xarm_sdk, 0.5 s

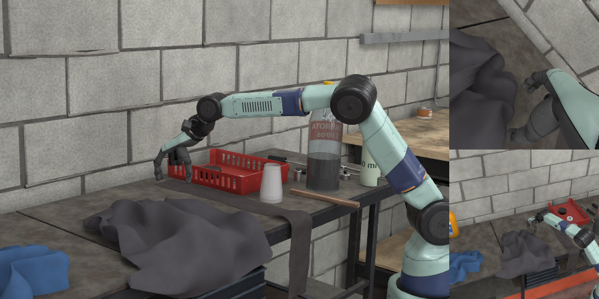R 690 -222 1023, -1 0 -100, 87 -49 -1, 75, tips 15 2 124, 23 92 125, 6 92 125, -10 40 66, -21 39 59. Camera 687 1647 1524, -7 -97 -22, -100 7 2
arm.set_servo_cartesian([689.9, -222.0, 1022.6, -179.7, 0.2, 60.3])
arm.set_gripper_position(665)
arm.move_thumb(15.2, 1.8, 124.2)
arm.move_index(23.5, 91.9, 125.3)
arm.move_middle(6.4, 92.0, 125.3)
arm.move_ring(-9.5, 40.1, 65.6)
arm.move_little(-21.3, 39.3, 59.4)

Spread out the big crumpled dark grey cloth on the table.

arm.set_servo_cartesian([689.4, -224.5, 1008.6, -179.8, 0.3, 60.3])
arm.set_gripper_position(664)
arm.move_thumb(15.2, 1.4, 124.2)
arm.move_index(23.3, 92.3, 125.2)
arm.move_middle(6.5, 92.5, 125.3)
arm.move_ring(-9.5, 40.2, 65.5)
arm.move_little(-21.1, 39.2, 59.6)
